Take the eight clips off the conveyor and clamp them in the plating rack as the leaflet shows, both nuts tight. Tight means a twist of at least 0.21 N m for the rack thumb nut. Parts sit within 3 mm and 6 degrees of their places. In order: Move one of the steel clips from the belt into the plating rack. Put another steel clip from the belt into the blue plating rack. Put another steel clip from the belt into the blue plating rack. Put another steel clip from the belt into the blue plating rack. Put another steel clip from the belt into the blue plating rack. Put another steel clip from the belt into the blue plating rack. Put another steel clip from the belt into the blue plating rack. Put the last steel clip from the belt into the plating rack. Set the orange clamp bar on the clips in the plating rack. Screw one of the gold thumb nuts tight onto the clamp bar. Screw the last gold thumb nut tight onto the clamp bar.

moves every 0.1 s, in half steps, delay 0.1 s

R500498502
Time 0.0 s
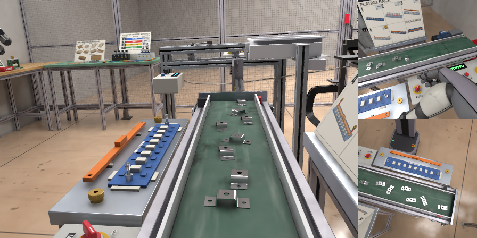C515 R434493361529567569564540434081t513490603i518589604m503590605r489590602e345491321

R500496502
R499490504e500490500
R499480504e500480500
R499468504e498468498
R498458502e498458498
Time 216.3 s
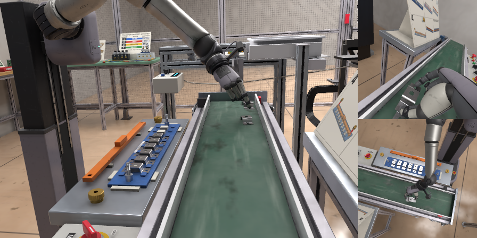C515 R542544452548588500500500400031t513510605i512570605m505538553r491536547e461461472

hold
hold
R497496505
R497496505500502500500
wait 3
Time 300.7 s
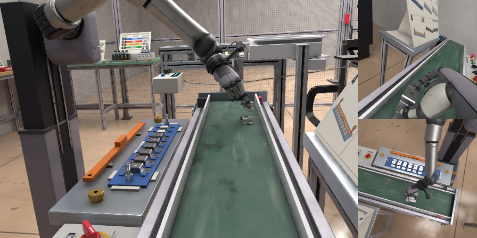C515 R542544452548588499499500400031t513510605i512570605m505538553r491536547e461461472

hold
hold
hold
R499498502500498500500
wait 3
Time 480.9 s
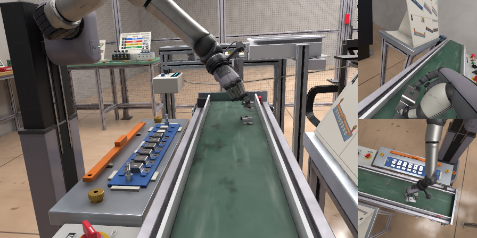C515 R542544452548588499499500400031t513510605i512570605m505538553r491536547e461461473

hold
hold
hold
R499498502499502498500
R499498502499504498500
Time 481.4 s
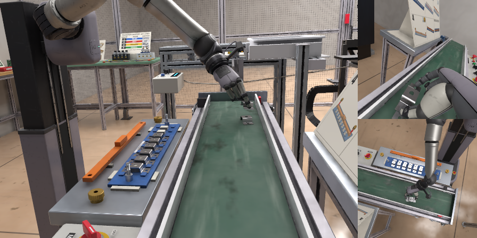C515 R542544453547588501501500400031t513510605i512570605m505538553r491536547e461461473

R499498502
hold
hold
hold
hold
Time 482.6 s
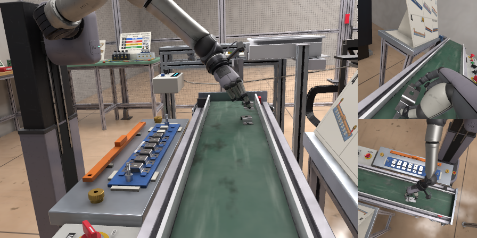C515 R542544452548588499498499400031t513510605i512570605m505538553r491536547e461461473

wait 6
R497496503
R497496503502498499500
hold
hold
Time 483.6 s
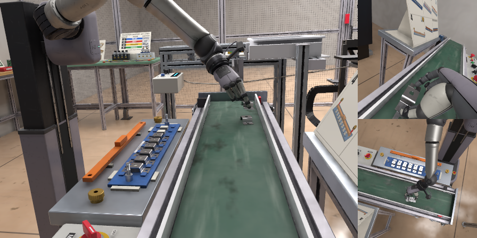C515 R542544452548588500499500400031t513510605i512570605m505538553r491536547e461461473

hold
hold
R499496502498498501500
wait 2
R499498502
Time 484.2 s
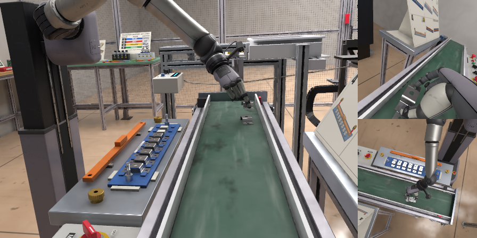C515 R542544452548588500500500400031t513510605i512570605m505538553r491536547e461461473

hold
hold
hold
R499498502499502498500
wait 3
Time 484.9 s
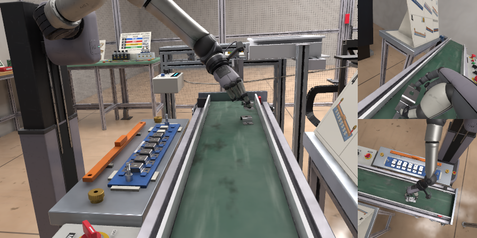C515 R542544452548588500499500400031t513510605i512570605m505538553r491536547e461461473

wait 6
R498498501501502502500
hold
hold
hold
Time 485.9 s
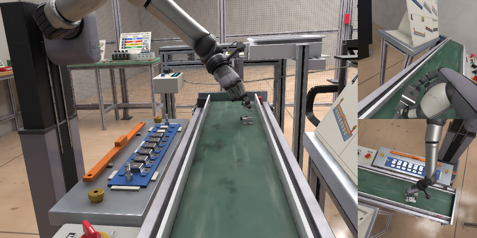C515 R542544452548588499499500400031t513510605i512570605m505538553r491536547e461461473

R499496504
R499496504499500498500
hold
hold
hold
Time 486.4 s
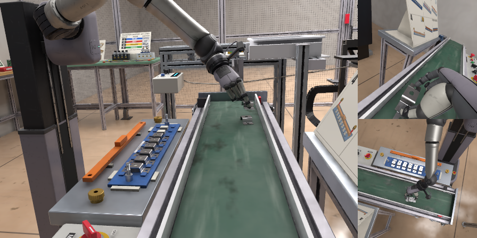C515 R542544452548588499498500400031t513510605i512570605m505538553r491536547e461461473

R497498503500498500500
hold
hold
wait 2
R499496502500502500500
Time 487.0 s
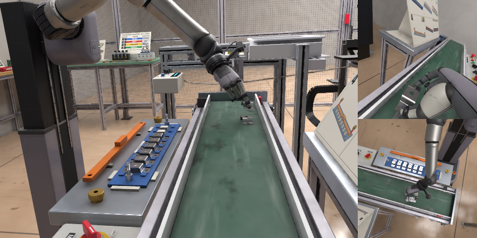C515 R542544452548588500499500400031t513510605i512570605m505538553r491536547e461461473

hold
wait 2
R499498502
R499498502498498501500
hold
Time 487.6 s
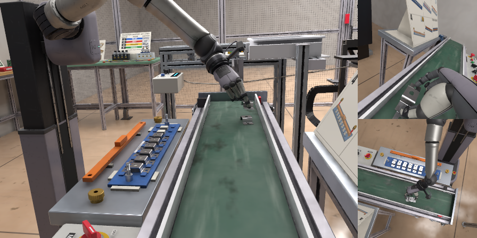C515 R542544452548588499498500400031t513510605i512570605m505538553r491536547e461461473

R499498502
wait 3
R499498502499502498500
hold
hold
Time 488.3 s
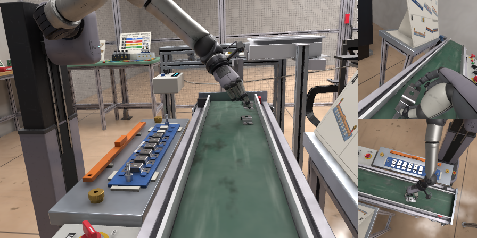C515 R542544452548588499499500400031t513510605i512570605m505538553r491536547e461461473

hold
hold
R498496501502498501500
hold
R499496502500500500500
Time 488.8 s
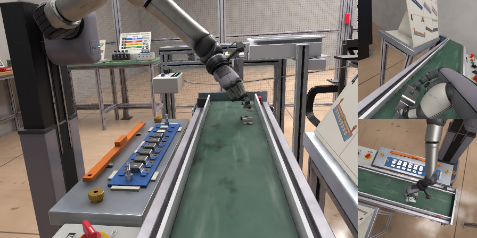C515 R542544452548588500499500400031t513510605i512570605m505538553r491536547e461461473

hold
hold
hold
hold
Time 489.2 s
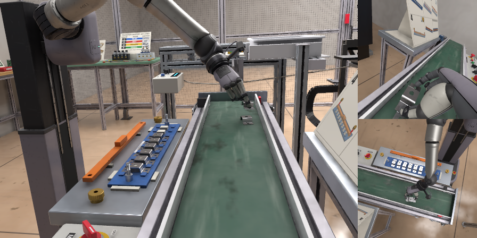C515 R542544452548588499499500400031t513510605i512570605m505538553r491536547e461461473

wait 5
R498498501500498500500
hold
hold
hold
R497496505500502500500
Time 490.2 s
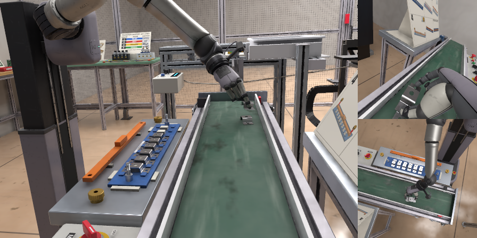C515 R542544452548588500500500400031t513510605i512570605m505538553r491536547e461461473

R497496505500504500500
hold
hold
hold
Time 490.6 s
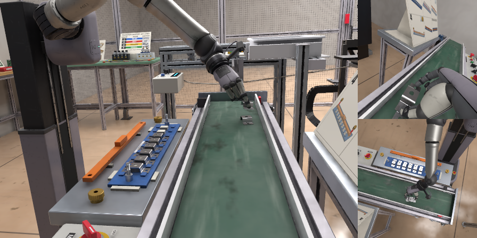C515 R542544452548588499498500400031t513510605i512570605m505538553r491536547e461461473

R499498502
hold
hold
R499498502499496498500
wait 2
R499498502498498501500
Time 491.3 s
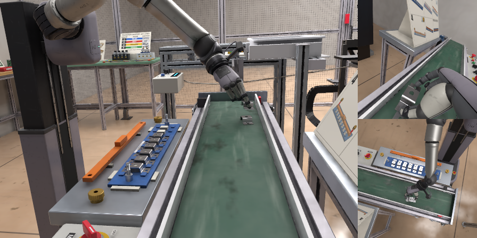C515 R542544452548588500500500400031t513510605i512570605m505538553r491536547e461461473

hold
hold
R499496502500500500500
hold
hold
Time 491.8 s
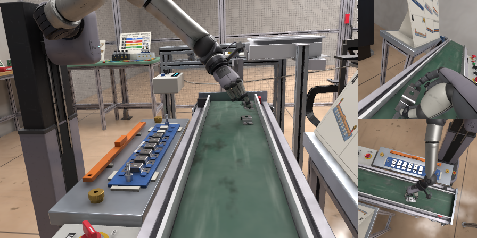C515 R542544453548588500500499400031t513510605i512570605m505538553r491536547e461461473

R499498502500498500500
R499498502500494500500
hold
hold
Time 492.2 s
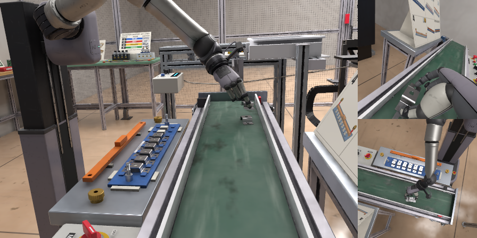C515 R542544453548588501502500400031t513510605i512570605m505538553r491536547e461461473

hold
R499496502500502500500
R497496503500504500500
hold
hold
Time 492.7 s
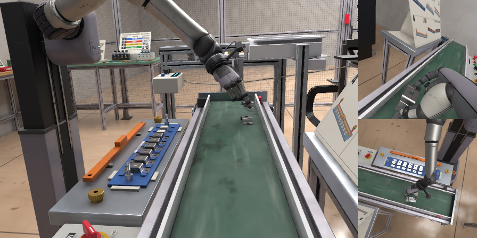C515 R542544452548588501502500400031t513510605i512570605m505538553r491536547e461461472

hold
R501498502500504500500
R501498502500506500500
hold
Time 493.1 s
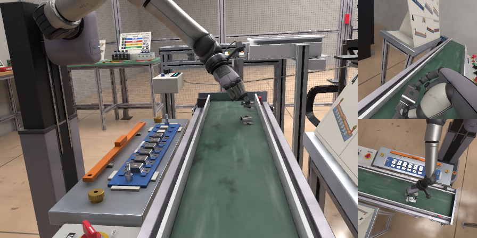C515 R542544452548588500500500400031t513510605i512570605m505538553r491536547e461461473

hold
hold
hold
R499498502499498498500
hold
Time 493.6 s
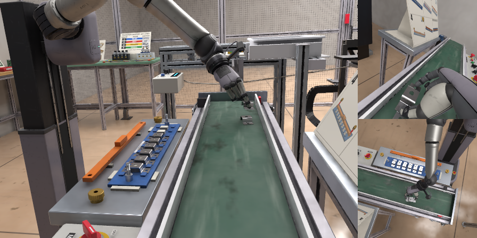C515 R542544452548588499499500400031t513510605i512570605m505538553r491536547e461461473

hold
hold
R496496501
R496496501500502500500
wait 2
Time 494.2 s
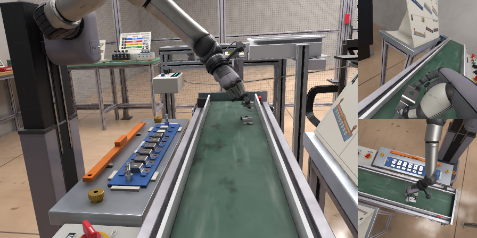C515 R542544452548587500499500400031t513510605i512570605m505538553r491536547e461461473

hold
hold
R499498504501500502500
hold
hold
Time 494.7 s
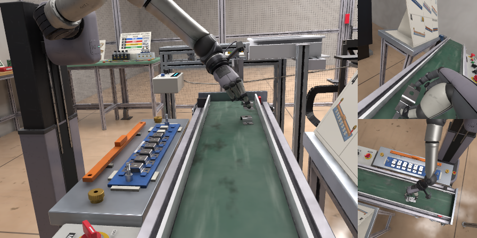C515 R542544452548588500499500400031t513510605i512570605m505538553r491536547e461461473

hold
R501498502498500499500
hold
hold
hold
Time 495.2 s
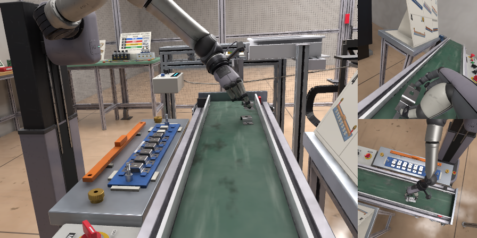C515 R542544452548588499499500400031t513510605i512570605m505538553r491536547e461461473

hold
R496496501
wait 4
R499498502500498500500
hold
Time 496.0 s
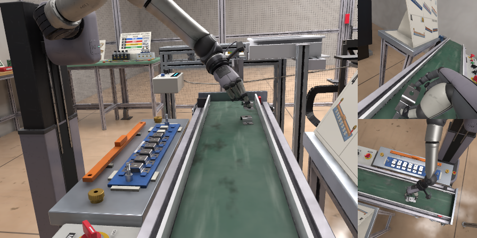C515 R542544452548588499499499400031t513510605i512570605m505538553r491536547e461461473

hold
hold
hold
R497496505500502500500
hold
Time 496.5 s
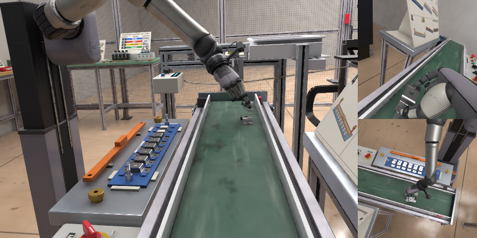C515 R542544452548588499499500400031t513510605i512570605m505538553r491536547e461461473

hold
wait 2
R501498502
hold
hold
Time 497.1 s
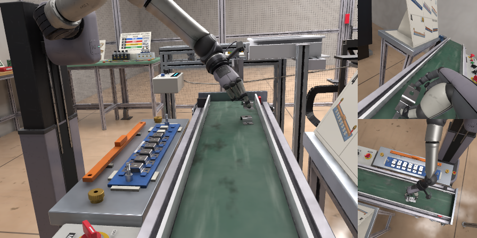C515 R542544452548588499499500400031t513510605i512570605m505538553r491536547e461461473

hold
hold
R498498501
R498498501502500499500
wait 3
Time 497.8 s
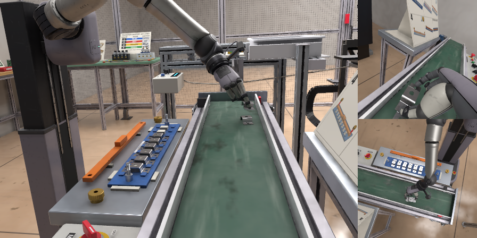C515 R542544452548588500499501400031t513510605i512570605m505538553r491536547e461461473

hold
R497496503498502501500
hold
hold
hold
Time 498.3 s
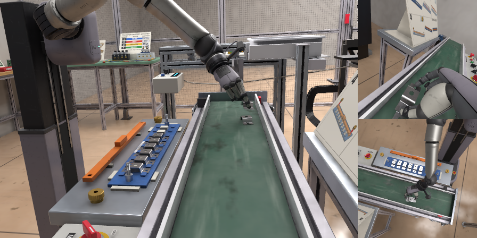C515 R542544452548588499498500400031t513510605i512570605m505538553r491536547e461461473

R499498504
R499498504499498498500
hold
hold
hold
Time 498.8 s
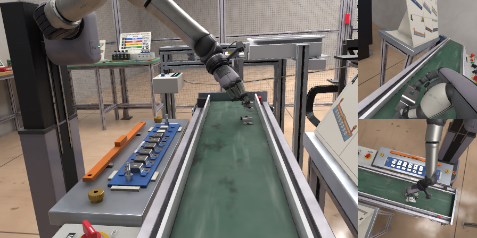C515 R542544453548588499499500400031t513510605i512570605m505538553r491536547e461461473

hold
R499498502500498500500
hold
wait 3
R498498501501502502500
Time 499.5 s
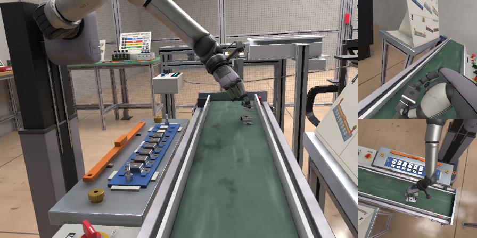C515 R542544453548588500500500400031t513510605i512570605m505538553r491536547e461461473

hold
hold
hold
R499496502498500499500
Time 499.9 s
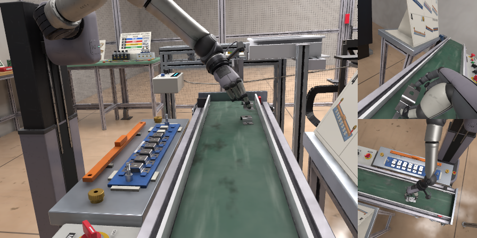C515 R542544452547588500499500400031t513510605i512570605m505538553r491536547e461461473

hold
hold
R499496504500498500500
hold
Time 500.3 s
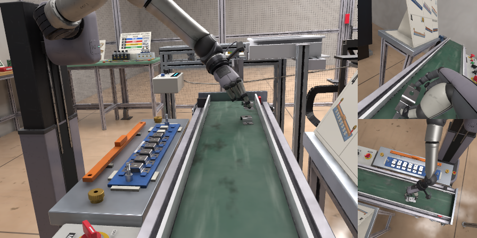C515 R542544452548588499499499400031t513510605i512570605m505538553r491536547e461461473

hold
R497498503
hold
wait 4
R498498501499502498500
